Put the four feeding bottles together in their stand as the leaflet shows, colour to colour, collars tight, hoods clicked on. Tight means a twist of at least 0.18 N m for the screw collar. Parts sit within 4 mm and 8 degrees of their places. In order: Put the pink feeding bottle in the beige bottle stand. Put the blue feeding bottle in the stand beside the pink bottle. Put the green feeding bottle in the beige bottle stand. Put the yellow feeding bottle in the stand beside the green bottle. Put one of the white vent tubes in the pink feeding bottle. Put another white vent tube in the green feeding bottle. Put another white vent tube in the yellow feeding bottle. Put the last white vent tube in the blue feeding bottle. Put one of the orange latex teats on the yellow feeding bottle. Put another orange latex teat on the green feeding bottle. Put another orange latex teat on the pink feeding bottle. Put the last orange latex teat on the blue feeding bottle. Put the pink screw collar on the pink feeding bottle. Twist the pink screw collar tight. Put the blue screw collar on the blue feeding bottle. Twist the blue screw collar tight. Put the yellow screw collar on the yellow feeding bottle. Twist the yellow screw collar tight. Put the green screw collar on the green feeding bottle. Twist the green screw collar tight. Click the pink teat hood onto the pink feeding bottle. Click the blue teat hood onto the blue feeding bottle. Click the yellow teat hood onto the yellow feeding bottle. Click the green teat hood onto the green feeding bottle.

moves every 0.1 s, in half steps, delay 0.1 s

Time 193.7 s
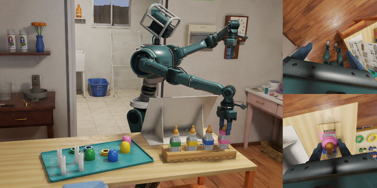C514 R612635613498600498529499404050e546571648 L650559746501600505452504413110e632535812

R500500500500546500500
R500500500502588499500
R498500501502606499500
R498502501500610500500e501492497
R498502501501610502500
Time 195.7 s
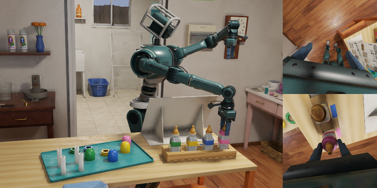C514 R608635609502600501489500599050e546570648 L650559746501600505452504413110e632535812

R500500500500506500515
hold
hold
hold
R501488502
R503464501
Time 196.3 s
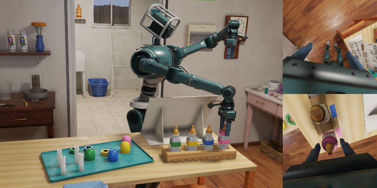C514 R608635609502600501491500600065e546570648 L650559746501600505451504413110e632535812

R491440499500498500500
R472426499500494500500
R439428496500484500500
R401442495500472500500
R375462495502464499500
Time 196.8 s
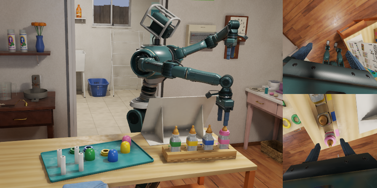C514 R601620609502600500485500599065e536561642 L650559746501600504451504413110e632535812

R368480498503456501500e361486472
R368492499501450502500
R368498499501444502500
R370502499503440501500
R370506499503438501500
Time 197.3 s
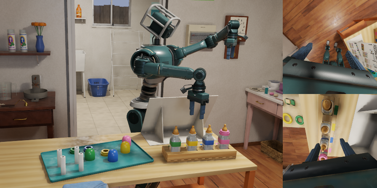C514 R567614607502600501445500584065e497559636 L650559746501600504452504413110e632535812

R368506499501436502500
R370506499501432502500
R368506499501430502500
R368504499500430500500
R370502499500430500500e413534560
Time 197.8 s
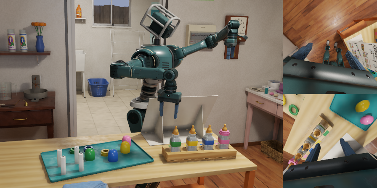C514 R533615607500600502407500536065e466566645 L650559746501600504452504413110e632535812

R370504499501430502500e423534563
R371508501501430502500e430528567
R373508500501432502500e439520568
R370506499500434500500e447516567
R368508498500436500500e453512565
